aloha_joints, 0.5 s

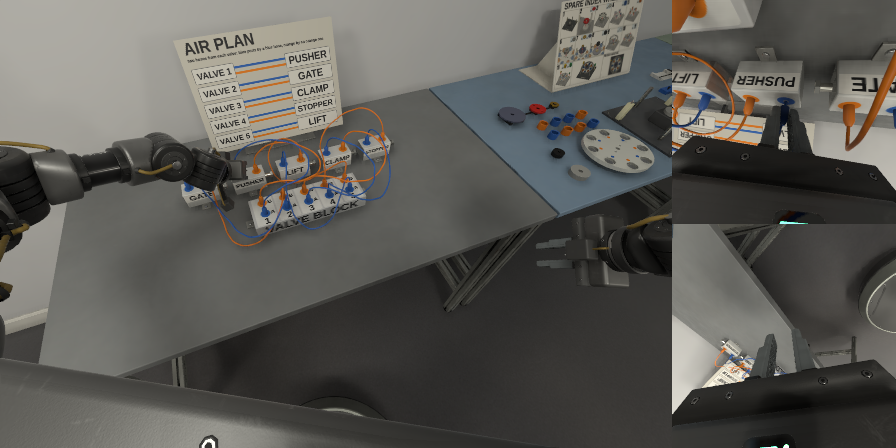R joints 62 71 -67 127 -63 -18 40, 471 -344 171, 41 28 -87, -89 -6 -45, 22. L joints 70 46 -94 84 -29 -40 117, 698 373 78, 70 11 -71, -16 99 0, 11. Torso joints 806. Base. Camera 123 10 673, 59 8 -81, 14 -99 0
[1.213, 0.796, -1.646, 1.466, -0.511, -0.701, 2.040, 0.10, 1.088, 1.241, -1.170, 2.210, -1.095, -0.306, 0.695, 0.20, 0.806, 0.000, 0.000, 0.000]

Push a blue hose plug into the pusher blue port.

[1.188, 0.782, -1.655, 1.427, -0.467, -0.687, 2.013, 0.00, 1.091, 1.235, -1.171, 2.205, -1.100, -0.306, 0.696, 0.20, 0.806, 0.000, 0.000, 0.000]
